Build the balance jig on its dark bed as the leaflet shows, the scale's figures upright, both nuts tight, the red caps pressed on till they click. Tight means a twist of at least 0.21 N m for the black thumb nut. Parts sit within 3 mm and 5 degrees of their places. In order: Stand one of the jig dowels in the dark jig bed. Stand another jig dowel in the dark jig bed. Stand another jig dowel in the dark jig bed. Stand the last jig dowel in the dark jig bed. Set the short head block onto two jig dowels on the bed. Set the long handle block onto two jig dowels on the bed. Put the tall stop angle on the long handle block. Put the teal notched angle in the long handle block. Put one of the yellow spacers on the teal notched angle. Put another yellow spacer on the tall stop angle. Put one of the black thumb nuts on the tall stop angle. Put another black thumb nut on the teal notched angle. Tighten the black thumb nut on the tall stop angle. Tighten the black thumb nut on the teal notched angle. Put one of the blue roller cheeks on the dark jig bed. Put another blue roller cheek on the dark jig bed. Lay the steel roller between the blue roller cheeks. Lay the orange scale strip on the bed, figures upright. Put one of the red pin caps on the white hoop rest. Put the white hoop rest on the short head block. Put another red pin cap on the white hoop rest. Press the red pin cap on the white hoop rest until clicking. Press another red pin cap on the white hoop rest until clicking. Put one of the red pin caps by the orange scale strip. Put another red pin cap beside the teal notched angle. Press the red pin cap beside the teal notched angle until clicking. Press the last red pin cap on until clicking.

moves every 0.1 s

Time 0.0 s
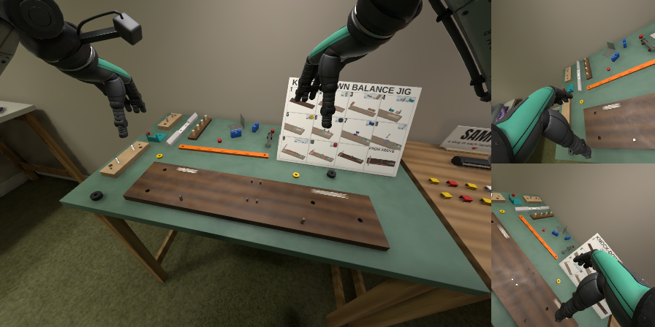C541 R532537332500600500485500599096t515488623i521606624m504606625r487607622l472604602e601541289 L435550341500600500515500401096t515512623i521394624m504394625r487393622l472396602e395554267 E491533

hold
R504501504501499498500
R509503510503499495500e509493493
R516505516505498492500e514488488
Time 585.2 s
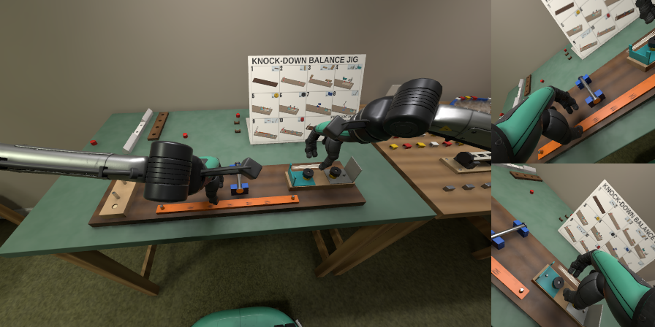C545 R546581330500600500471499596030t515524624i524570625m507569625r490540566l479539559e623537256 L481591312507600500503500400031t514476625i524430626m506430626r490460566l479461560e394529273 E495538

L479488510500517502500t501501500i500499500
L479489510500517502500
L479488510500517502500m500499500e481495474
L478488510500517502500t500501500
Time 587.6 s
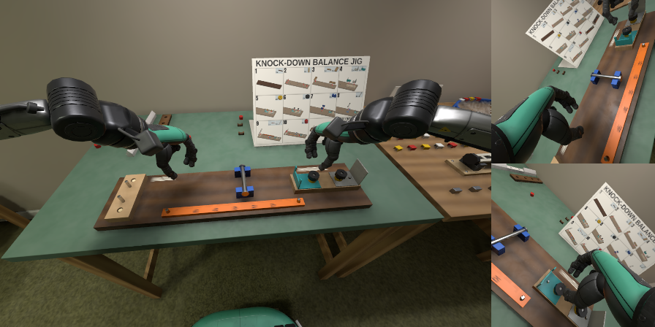C545 R545582331499600501471499596030t515524624i524570625m507569625r490540566l479539559e621538258 L460581322499600500450499413034t515478625i524428626m506429626r490460566l479461560e377528253 E495538

B528540500
B533547500
B535551500
B537552500
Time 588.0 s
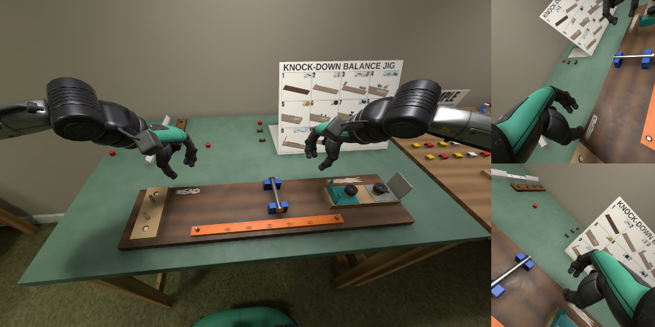C545 R546582330500600500471499596030t515524624i524570625m507569625r490540566l479539559e626538255 L461581321500600499450499413034t515478625i524428626m506429626r490460566l479461560e382528250 E495538

B536552500
B533548499
B529542499
B524534500
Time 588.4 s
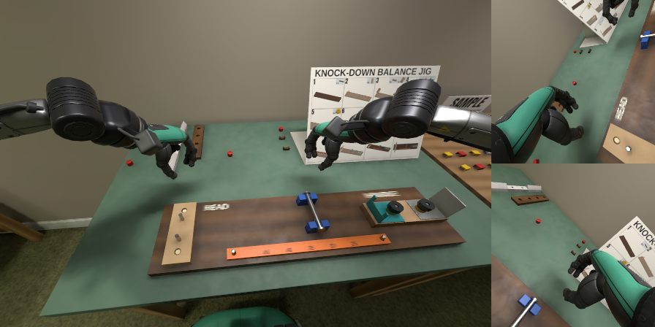C545 R546582330500600500471500596030t515524624i524570625m507569625r490540566l479539559e626537255 L461581321500600499450499413034t515478625i524428626m506429626r490460566l479461560e382528250 E495538

B517524500
B509513500
hold
hold
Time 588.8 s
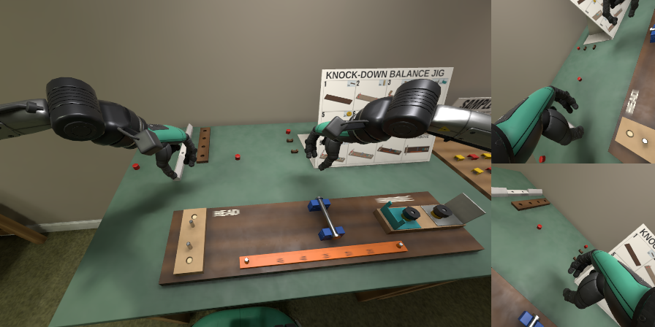C545 R546582330500600500471500596030t515524624i524570625m507569625r490540566l479539559e623538257 L461581321500600499450499413034t515478625i524428626m506429626r490460566l479461560e379528251 E495538

hold
hold
hold
hold
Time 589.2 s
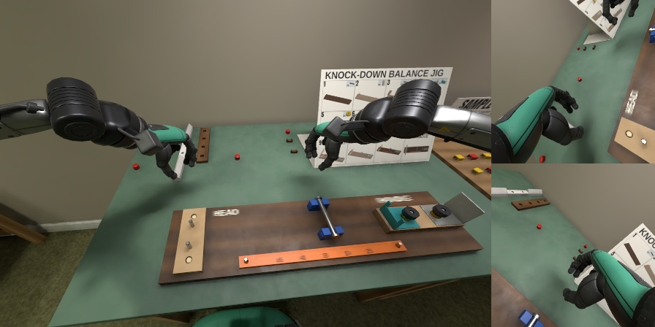C545 R546582330500600500471500596030t515524624i524570625m507569625r490540566l479539559e623538256 L461581321500600499450499413034t515478625i524428626m506429626r490460566l479461560e379528251 E495538

hold
R500500499 L501499500t500499500i499501500
R493501502 L498501505501503500500t500501500i499500500
R484502504500499500500 L495502511501507501500
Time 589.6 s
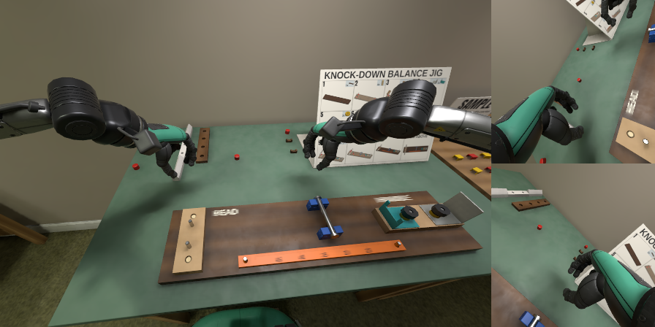C545 R544582331499600501471499596030t515524624i524570625m507569625r490540566l479539559e622538258 L460581323499600500448500415034t515478625i523429626m506429626r490460566l479461560e378528252 E495538

R477503506500498500500 L492504516501511501500i500499500
R473503507500498500500 L492505520502513501500m500499500
R470504508500498500500 L491505522502514501500
R468505509500498500500 L490505522502515502500
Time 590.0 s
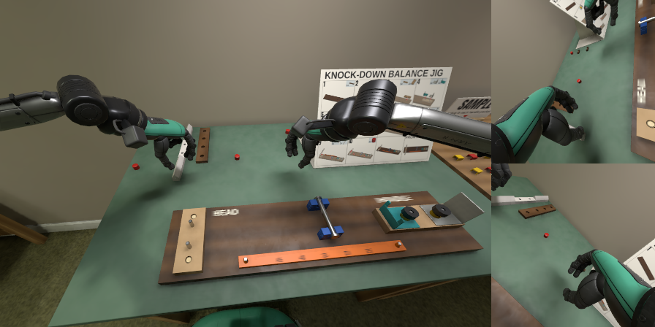C545 R532584334500600500468500595030t515524624i524570625m507569625r490540566l479539559e617539268 L456583331498600502432500426036t515479625i523428626m506428626r490460566l479461560e380530254 E495538

R467505510500497500500 L490505522503515502500
R467505510 L490506522503515502500
R467505510500498500500 L490506523502515502500
R468505510500498500500 L490506524502516501500
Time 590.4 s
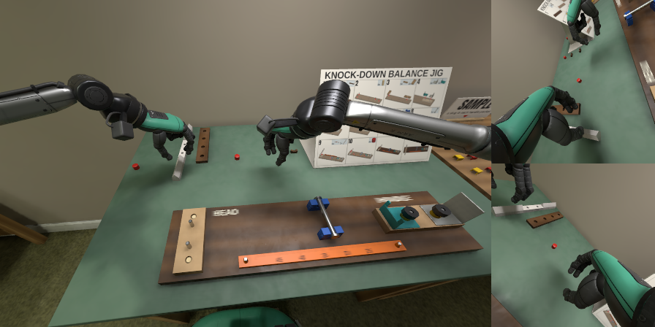C545 R518586338500600500465500594030t515524624i524570625m507569625r490540566l479539559e607542281 L452586341496600506418500443036t515479625i523428626m506428626r490460566l479461560e382532259 E495538

R470506514501498500500 L490506524503516501500e510504515
R473507519501498500500 L490506524503515502500t500501500i500499500m500499500
R475508522 L491508525503515502500
R477510522 L492510526503515501500
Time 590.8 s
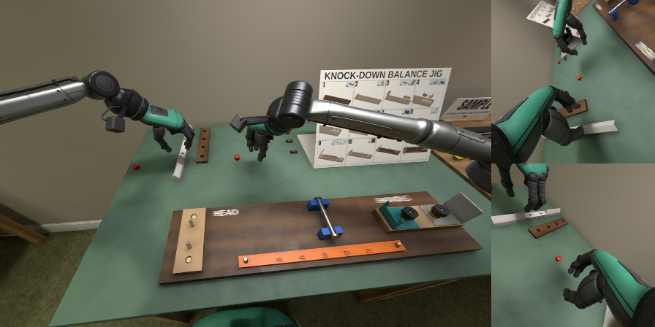C545 R507590346500600500463500593030t515524624i524570625m507569625r490540566l479539559e597544290 L448589352496599511407500463037t515479625i523427626m507427626r490460566l479461560e387535266 E495538

R478510523500499500500 L493510527503515501500
R478510523 L493510528503515501500
R477509523501499501500 L493510528503515501500
R478510522 L493511527503514501500
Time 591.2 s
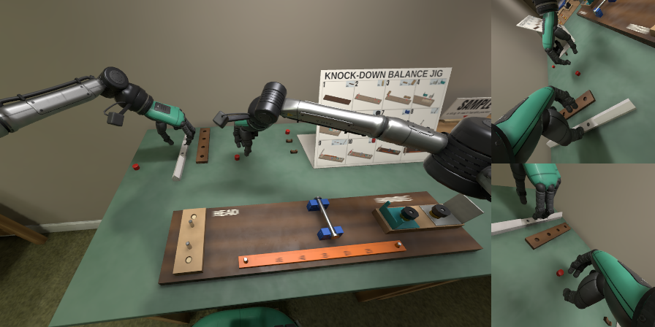C545 R497594356500600500461500592030t515524624i524570625m507569625r490540566l479539559e586546296 L445594364498599515401500485037t515479625i523427626m507427626r490460566l479461560e397540276 E495538

R483512518501499500500 L495514522503510501500
R489515512501499500500 L496516516502507501500
R494515506 L498514509
R499514502 L499511503
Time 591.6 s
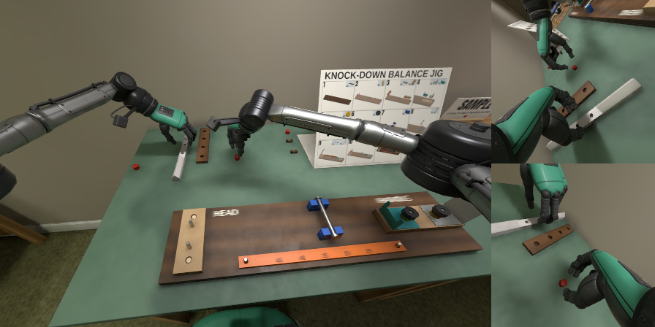C545 R493599360500600500460500592030t515524624i524570625m507569625r490540566l479539559e579548298 L444600370499599517400500493037t515479625i523427626m507427626r490460566l479461560e406544282 E495538

R500508499 L499506501
L499502500
hold
hold
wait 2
